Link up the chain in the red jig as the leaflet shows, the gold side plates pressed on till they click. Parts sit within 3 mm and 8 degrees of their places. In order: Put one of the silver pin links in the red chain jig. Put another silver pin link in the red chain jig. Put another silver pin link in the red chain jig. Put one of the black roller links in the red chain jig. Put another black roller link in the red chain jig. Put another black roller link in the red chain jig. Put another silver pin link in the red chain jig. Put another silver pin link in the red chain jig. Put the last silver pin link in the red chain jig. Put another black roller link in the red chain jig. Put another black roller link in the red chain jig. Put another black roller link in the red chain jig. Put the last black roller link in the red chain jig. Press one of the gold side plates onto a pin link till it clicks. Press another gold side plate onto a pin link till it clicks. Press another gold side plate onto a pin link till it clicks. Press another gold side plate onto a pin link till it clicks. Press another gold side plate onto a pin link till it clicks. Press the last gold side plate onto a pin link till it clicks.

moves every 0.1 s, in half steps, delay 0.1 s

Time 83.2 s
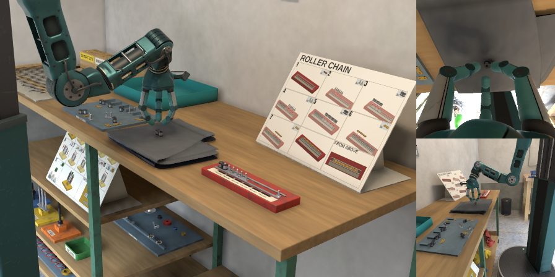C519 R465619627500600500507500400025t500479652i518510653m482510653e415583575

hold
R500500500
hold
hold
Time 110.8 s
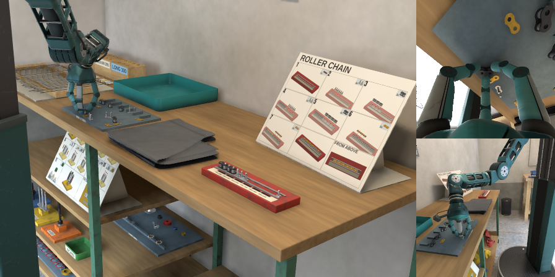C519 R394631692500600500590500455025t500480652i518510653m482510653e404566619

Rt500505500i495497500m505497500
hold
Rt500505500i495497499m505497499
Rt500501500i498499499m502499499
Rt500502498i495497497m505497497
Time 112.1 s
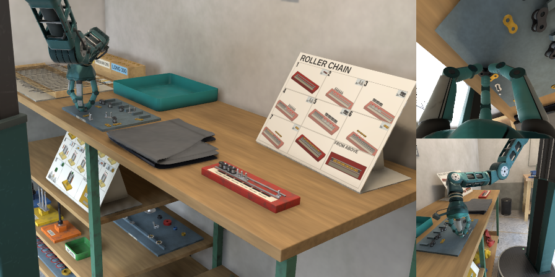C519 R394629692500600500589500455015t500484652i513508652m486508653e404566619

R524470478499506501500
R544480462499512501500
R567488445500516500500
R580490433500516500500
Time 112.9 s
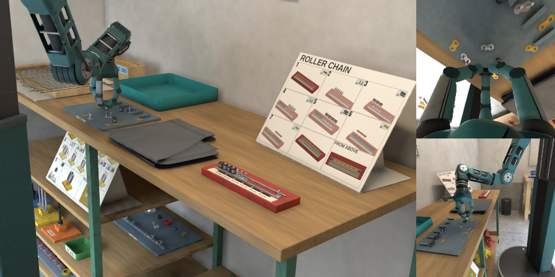C519 R419621672500600501580501440015t500484652i513508652m486508653e411576601

R586494424497518500500
R586494424497518500500
R586496424499516499500i497499499m504496498
R584498423499516499500
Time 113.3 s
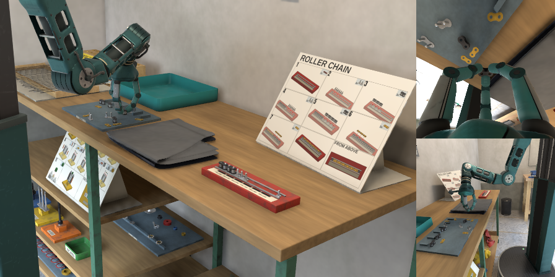C519 R437620656499600500572501430015t500484652i513507652m486508653e415580591

R582500423499518499500
R582500423499518499500
R582500420499518499500
R582498420499518499500
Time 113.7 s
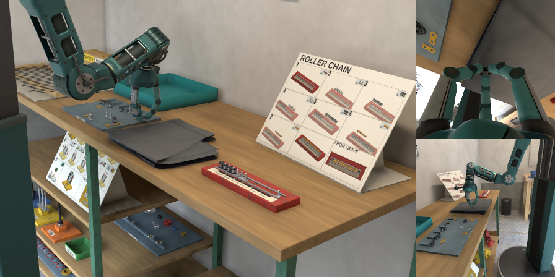C519 R454620639500600501562501422015t500484652i513507652m486508653e418581583

R580498419499518499500
R580498419499516499500
R579498417499516499500
R577498416499518501500i498500500m505496498
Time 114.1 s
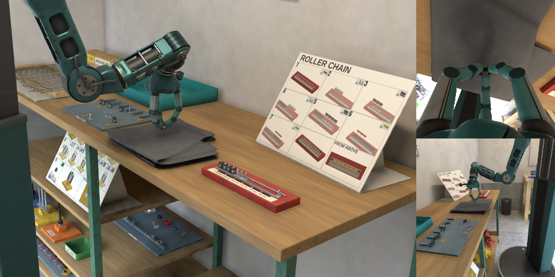C519 R471620622500600501552501415015t500484652i513507652m486508653e423581578

R576500415499518501500m505496498
R576500415499518499500i498500499m505496497
R573500415499518499500i498499499m505496498
R573500415499518499500m505496498
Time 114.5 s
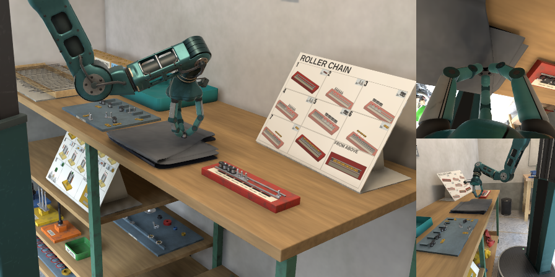C519 R487620604499600501540501408015t500484652i513508653m486508653e431578574

R574500413499516499500m505496498
R573500412499516499500m505496497
R571500411499518499500
R571500411499518499500
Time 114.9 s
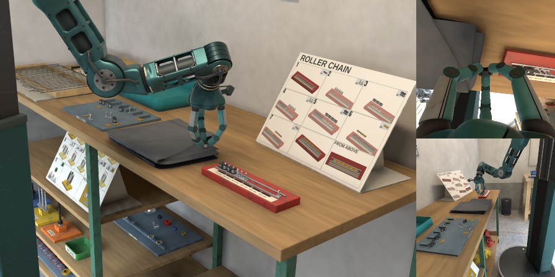C519 R502620586499600501529501404015t500484652i513508653m486508653e441574568

R570502412499518499500
R569504413499518499500
R560506422499516499500
R551506435499512499500
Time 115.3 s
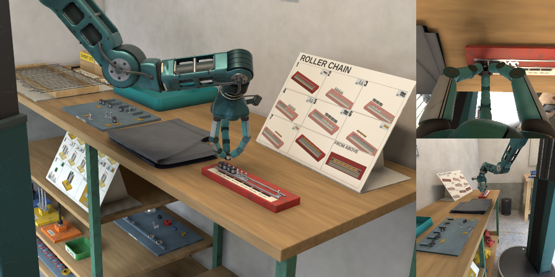C519 R517620567499600500516501401015t500484652i513508653m486508653e453566559

R534506455499508499500
R519504474499506499500
R507502490
hold
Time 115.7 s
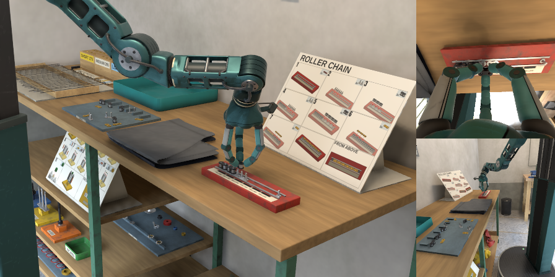C519 R523622559499600500510500401015t500484652i513508653m486508653e460558554

hold
hold
hold
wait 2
R500504500500496500500
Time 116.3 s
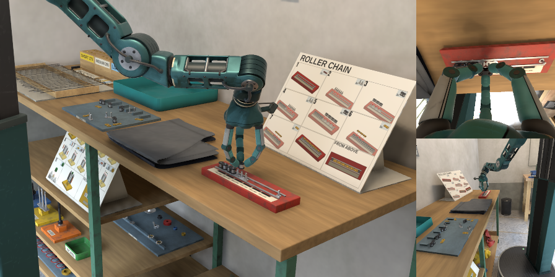C519 R523622559500600500510500401015t500484652i513508653m486508653e460558554

R503510500500494500500
R503510500
R500508500
R501506501
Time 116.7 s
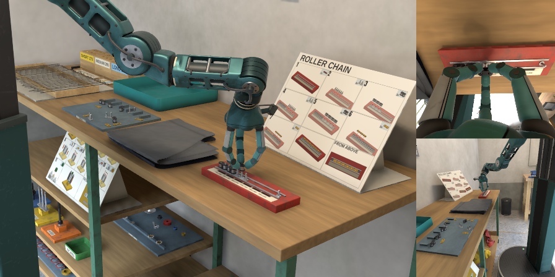C519 R524623559500600500513500401015t500484652i513508653m486508653e462557554

hold
R500502503
R496500502
R494500500
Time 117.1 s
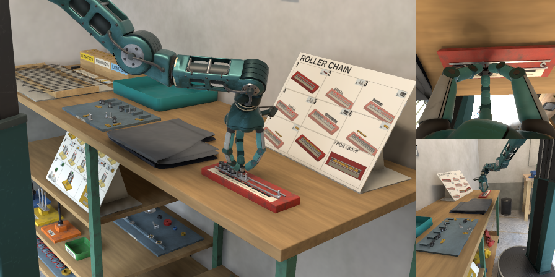C519 R524624559500600500513500401015t500484652i513508653m486508653e462557554

R497500497
R498502496
R501500496
R504500498
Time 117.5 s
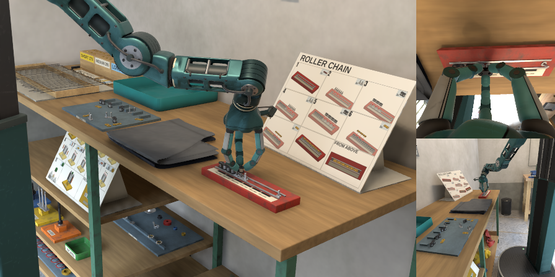C519 R523624559500600500513500401015t500484652i513508653m486508653e461557554

R504500501
Ri497500499m505496498
R499500501i497500499m505496498
Ri497500499m505496498
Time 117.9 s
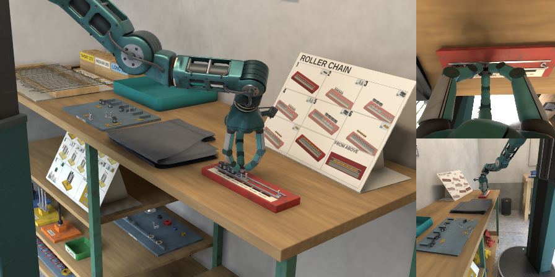C519 R524625559500600500513500401015t500484652i513508653m486508653e462557554

Ri497500499m505496497
Rt500501500i497500499m505496497
Ri497500499m505496497
Ri497500499m505496497
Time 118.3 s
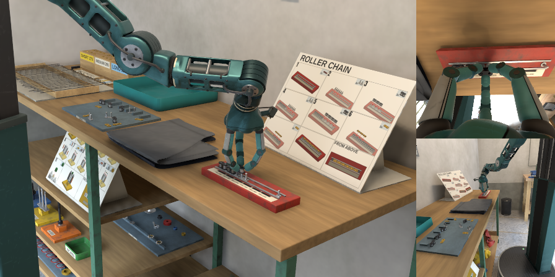C519 R523625559500600500513500401015t500484652i513508653m486508653e462557554

Rt500502499i497500499m504496497
Ri497500499m504496497
Ri497500499m504496498
Ri497500499m505496498
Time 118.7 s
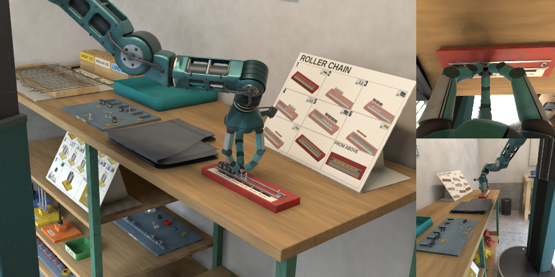C519 R523625559500600500513500401015t500484652i513508653m486508652e462557554

Ri497500499m505496498
R500504500500498500500i497500499m505496498
R499514499i497500499m505496498
R499518499500498500500i497500499m505496498
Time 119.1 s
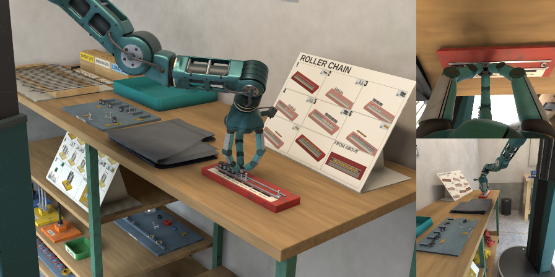C519 R523625559500600500513500401015t500484652i513508653m486508653e462557554

R499516499i497500499m505496497
R500508500i497500499m505496497
Ri497500499m504496497
R500504500i497500499m504496498
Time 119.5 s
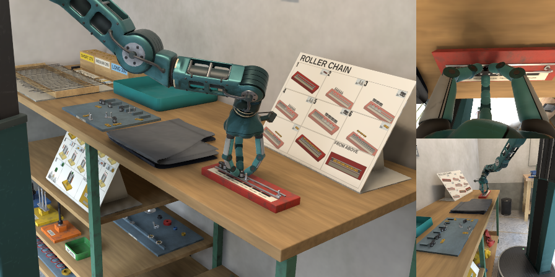C519 R523628559500600500514500401015t500484652i513508653m486508653e463556553

R503504503i497500499m504496498
Ri497500499m504496498
R503502503i497500499m504496498
R501502501i497500499m504496498
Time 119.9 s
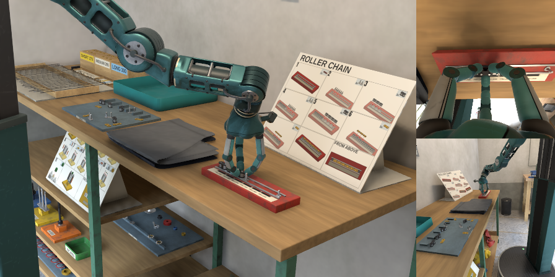C519 R524628559500600500514500401015t500484652i513508653m486508653e463555554

R497502500i497500499m504496498
R496500499i497500499m504496498
Ri497500499m504496498
Rt500501500i499500500m502498499
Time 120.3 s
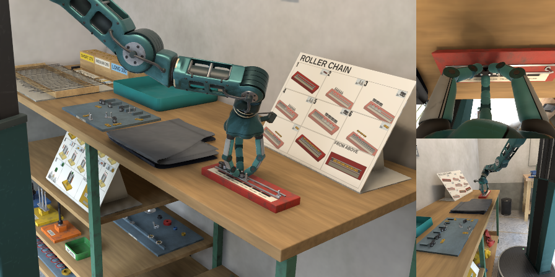C519 R523628559500600500514500401015t500484652i513508653m486508653e463556554

Rt500501500m501500500
Rt500499500i501500500m499500500
Rt500498500i501501500m498501500
Rt500497500i502501500m498501500
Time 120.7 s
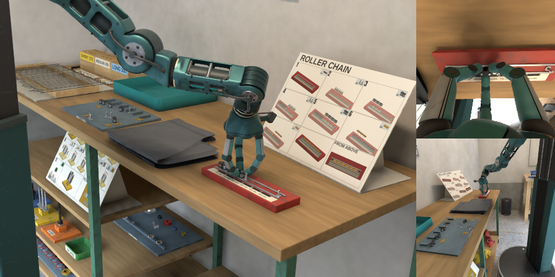C519 R523628559500600500514500401016t500484652i514508653m485509653e463556554

Rt500497500i503502500m497502500
Rt500497500i503502500
Rt500499500
R500500500t500499500i502501500
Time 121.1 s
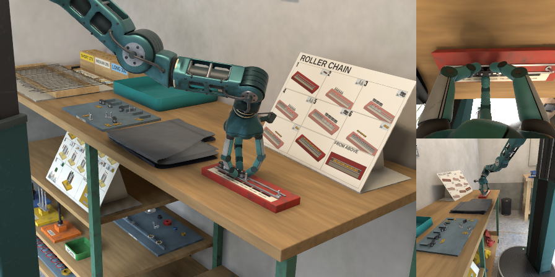C519 R523628559500600500514500401023t500480652i516509653m482510653e463556554

hold
R500494500t500499500
R500478500
R500464500
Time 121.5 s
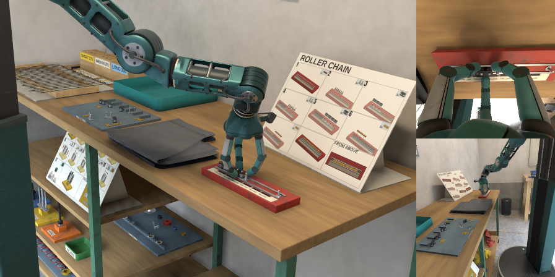C519 R523628559500600500514500401026t500479652i518510653m482511653e462556554

R500454500
R500458500
hold
R500494500
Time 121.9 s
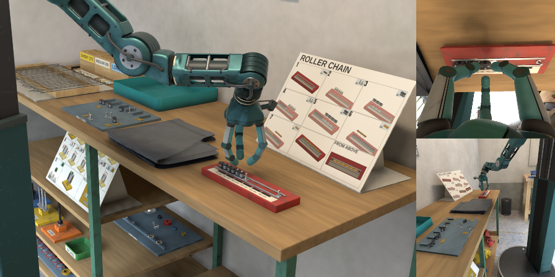C519 R523620559500600500514500401026t500479652i518511653m482511653e461557554

hold
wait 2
R500502500
Re501488499
Re501476499
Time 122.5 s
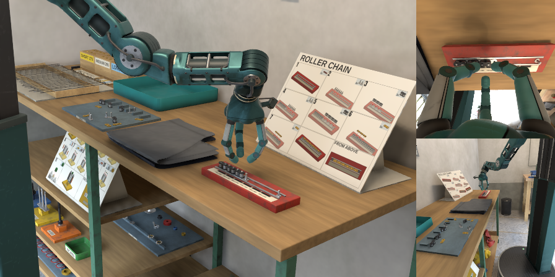C519 R523619559500600500514500401026t500479652i518511653m482511653e461557554

Re504468498
Re504466498
Re504466498
R500498500e504474498
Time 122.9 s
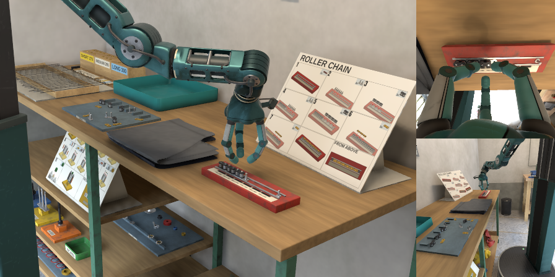C519 R523619559500600500514500401026t500479652i518511653m482511653e462551554

Re501486499
hold
hold
R486496517t500501500i498499499m503499499
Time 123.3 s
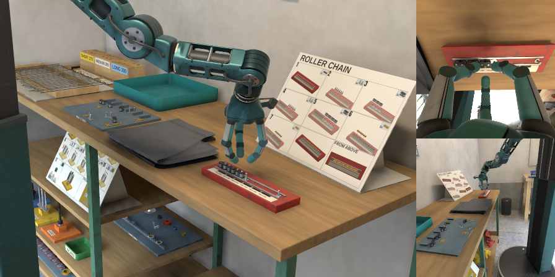C519 R523619559500600500514500401026t500479652i518511653m482511653e463548553

R471492536t500504500i496498499m504498499
R456492555i496498500
R448494564t500502500i497498499m504498499
R442496569t500509495i487492493m513492493
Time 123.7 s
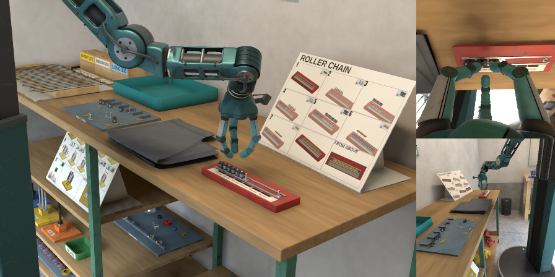C519 R519618565500600500514500401020t500482652i516509652m485509652e456555557

R444498568t500502499i496498498m503498499
R446500568t500509497i489494495m510494495
R445500566501500501500t500511495i487492492m512493492
R444500568t500497502i504502503m497502503
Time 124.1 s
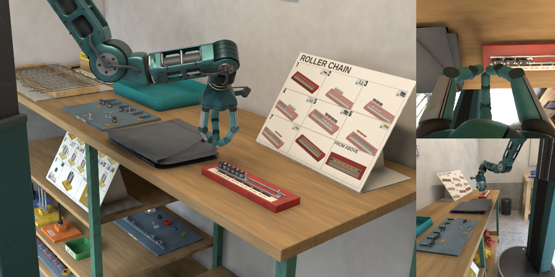C519 R507617579500600499514499401005t500487650i508505649m492505649e443565564

R444502568i508505504m492504504
R444502568
R442500566500498500500i505503502
R444500565500486500500t500499501
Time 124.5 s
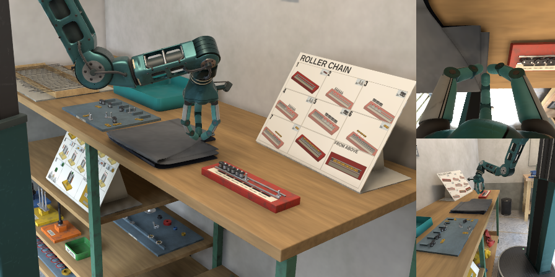C519 R495617593500600500514500401012t500485652i512507651m488507652e433570569

R444502565501474501500
R442504564501466501500
R441502565501462501500
R441502565501460501500
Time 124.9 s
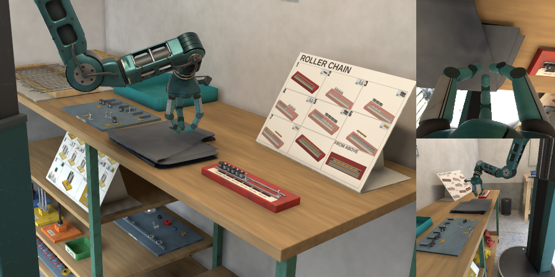C519 R483618607500600500529500404016t500484653i514508652m486508652e426572573

R441502562501460501500
R439502561500460500500
R439502561500460500500
R439504561501460501500
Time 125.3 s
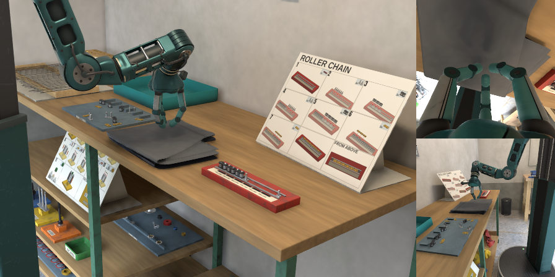C519 R470618620500600500556500417016t500484653i514508652m486508652e422573577

R439504561501460501500
R436502561501462501500
R435502560501460501500
R436504558501460501500
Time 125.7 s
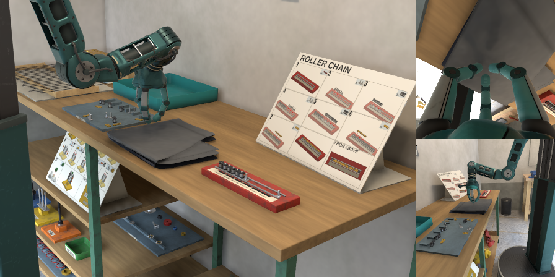C519 R457619633500600500577500436016t500484653i514508652m486508652e420573582

R436504558500460500500
R435504557500460500500
R435504557501460501500
R435504557501460501500
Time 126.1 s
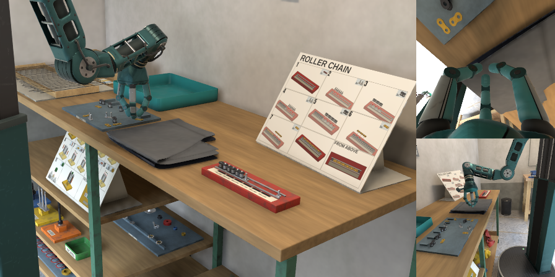C519 R443619645501600499592499461016t500484653i514508652m486508652e418571588

R434504558501462501500
R432506557501462501500
R433506555501460501500
R433506555500460500500
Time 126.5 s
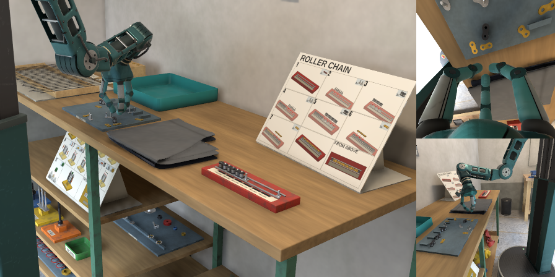C519 R429621657500600500599500489016t500484653i514508652m486508652e416569597

R433506555500460500500
R432506554501460501500
R433508553501462501500
R440510548500464500500
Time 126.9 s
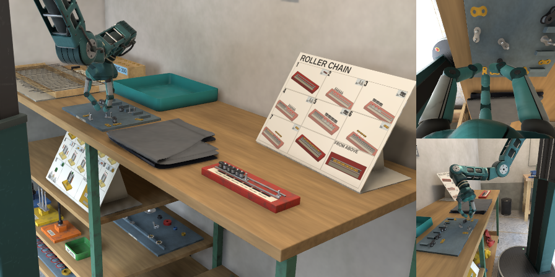C519 R415622669500600500598500519016t500484653i514508652m486508652e413564609

R451510539500470500500
R467506526501480501500
R481504515501488501500
R492502506
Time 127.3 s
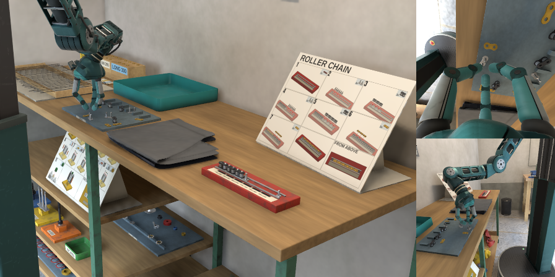C519 R405624677500600500592500539016t500484653i514508652m486508652e409557620

R499500501500498500500
hold
hold
hold
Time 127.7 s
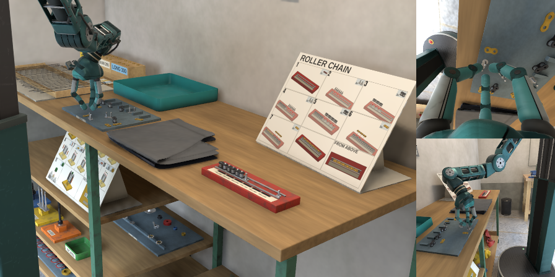C519 R404624678500600500591500542016t500484653i514508652m486508652e409556621

hold
hold
R506504494
R508508491
R507516493
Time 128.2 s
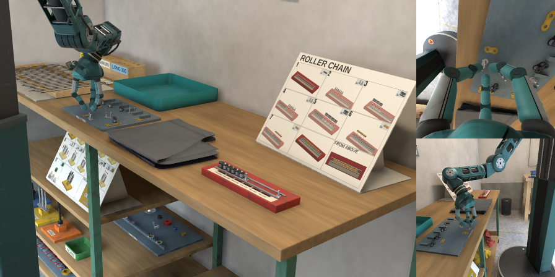C519 R404625677500600500591500542016t500484653i514508652m486508652e409556621

R503524497
R501526499
R500522500
R500514500
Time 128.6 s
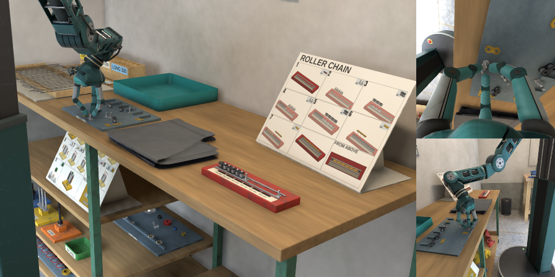C519 R405630677500600500591500542016t500484653i514508652m486508652e409556621

R500508500
hold
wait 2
Rt500505500i496498500m504498500
hold
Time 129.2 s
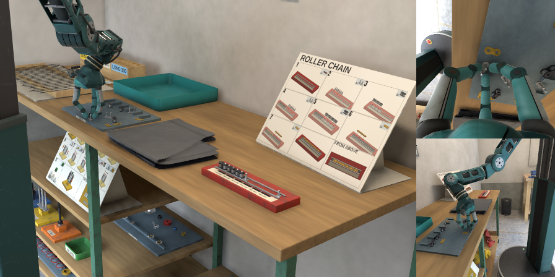C519 R405631677500600500591500542016t500484653i514508652m486508652e410555621

Rt500505500
Rt500505500i496498500m504498500
Rt500505500i496498500m504498500
Rt500500499i498499500m504498500
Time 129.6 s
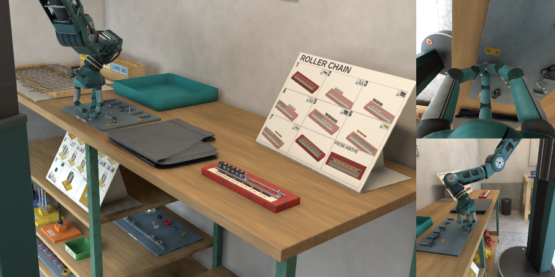C519 R405631677500600500591500542007t500489653i510506652m490506652e410555621

Rt500501499i499499499m501499499
hold
Ri500500499m499500499
hold
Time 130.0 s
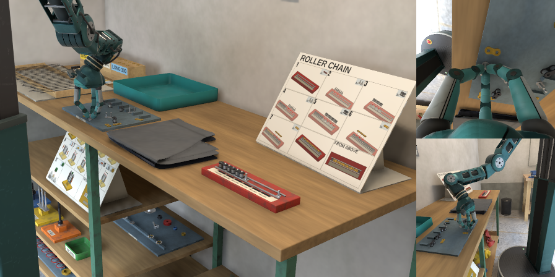C519 R405631677500600500591500542004t500489653i509505652m491505652e410555621

hold
R500490500t500503498i498498499m502499499
R500480500t500504498
R501468499i498498499m502498499
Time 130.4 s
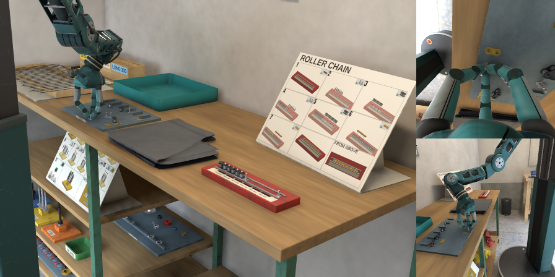C519 R405630677500600500591500542005t500490653i509505652m491505652e409555621

R506464497499502501500t500503499i498498499
R522472488499514501500i498498499
R543482481500526500500
R566490469500534500500
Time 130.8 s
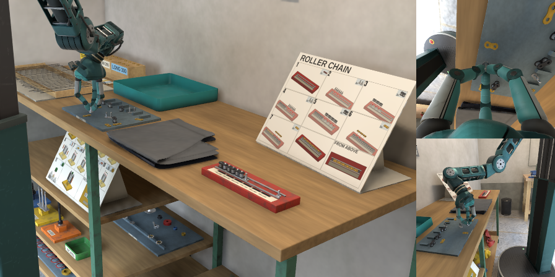C519 R407624676500600500592500538004t500490653i509505652m491505652e410558618

R578492464500538500500
R585494460500540500500
R585492460500540500500
R582490460500540500500
